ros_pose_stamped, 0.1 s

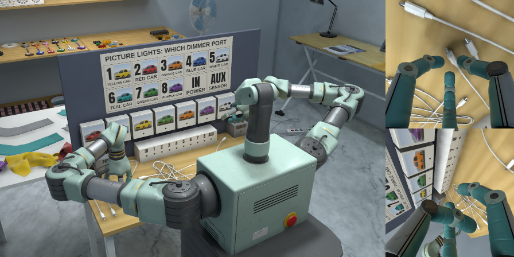R 530 -276 222, 65 35 -68, -76 32 -57, 33, tips 0 28 103, 19 11 147, -19 11 147. L 514 215 43, 0 0 -100, 66 75 0, 22, tips 0 21 146, 15 -9 147, -15 -9 147. Base. Camera -627 583 924, 76 -45 -47, -51 -86 0
right_pose: {position: {x: 0.5299, y: -0.2760, z: 0.2219}, orientation: {x: -0.577, y: 0.711, z: -0.078, w: 0.395}}
right_gripper: {position: 0.0326}
right_thumb: {thumb_x: 0.0000, thumb_y: 0.0283, thumb_z: 0.1025}
right_index: {index_x: 0.0192, index_y: 0.0112, index_z: 0.1468}
right_middle: {middle_x: -0.0195, middle_y: 0.0111, middle_z: 0.1470}
left_pose: {position: {x: 0.5143, y: 0.2147, z: 0.0427}, orientation: {x: 0.355, y: 0.935, z: 0.001, w: 0.001}}
left_gripper: {position: 0.0219}
left_thumb: {thumb_x: 0.0000, thumb_y: 0.0210, thumb_z: 0.1464}
left_index: {index_x: 0.0155, index_y: -0.0091, index_z: 0.1466}
left_middle: {middle_x: -0.0154, middle_y: -0.0091, middle_z: 0.1468}
base: {forward: 0.0000, left: 0.0000, turn_left: 0.000}

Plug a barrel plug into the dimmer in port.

right_pose: {position: {x: 0.5203, y: -0.2263, z: 0.2266}, orientation: {x: -0.568, y: 0.710, z: -0.056, w: 0.411}}
right_gripper: {position: 0.0328}
right_thumb: {thumb_x: 0.0000, thumb_y: 0.0282, thumb_z: 0.1023}
right_index: {index_x: 0.0195, index_y: 0.0114, index_z: 0.1470}
right_middle: {middle_x: -0.0191, middle_y: 0.0111, middle_z: 0.1470}
left_pose: {position: {x: 0.5136, y: 0.2147, z: 0.0385}, orientation: {x: 0.355, y: 0.935, z: 0.002, w: 0.001}}
left_gripper: {position: 0.0036}
left_thumb: {thumb_x: 0.0000, thumb_y: 0.0190, thumb_z: 0.1464}
left_index: {index_x: 0.0125, index_y: -0.0071, index_z: 0.1456}
left_middle: {middle_x: -0.0124, middle_y: -0.0071, middle_z: 0.1458}
